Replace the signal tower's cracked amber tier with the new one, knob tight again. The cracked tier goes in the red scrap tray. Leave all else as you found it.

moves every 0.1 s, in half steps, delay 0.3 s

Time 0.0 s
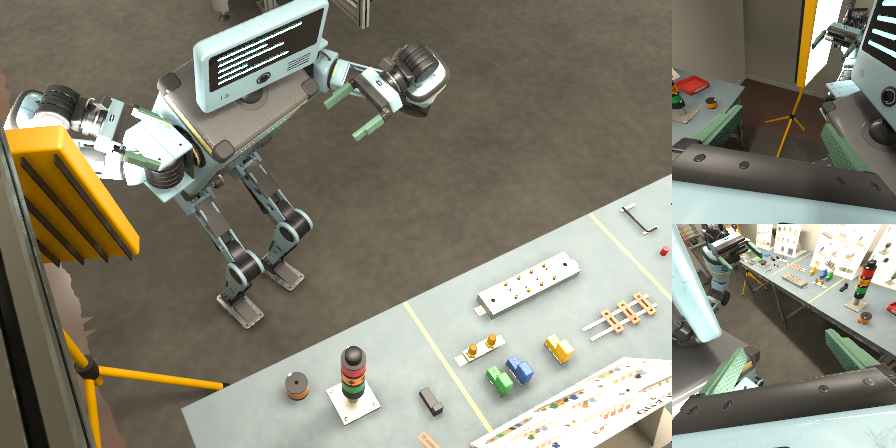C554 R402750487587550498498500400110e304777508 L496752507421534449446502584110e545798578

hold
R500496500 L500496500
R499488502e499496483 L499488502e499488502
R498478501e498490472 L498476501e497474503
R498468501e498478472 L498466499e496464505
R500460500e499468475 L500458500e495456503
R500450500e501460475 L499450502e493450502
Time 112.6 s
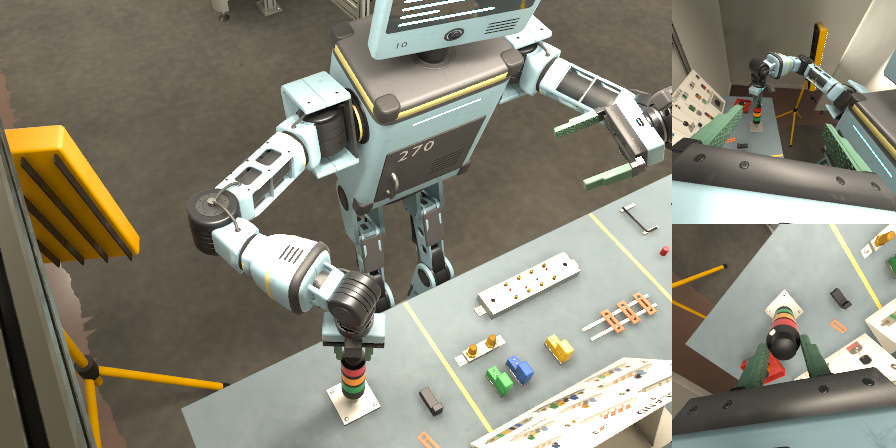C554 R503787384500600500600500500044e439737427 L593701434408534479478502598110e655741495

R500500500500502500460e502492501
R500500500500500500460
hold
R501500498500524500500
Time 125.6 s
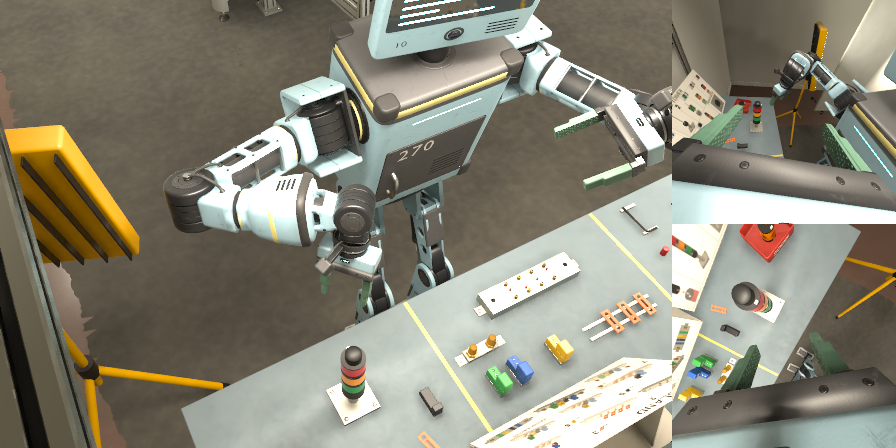C554 R498775410491597476407500536070e428733437 L593701434408534479478502598110e655741495

done
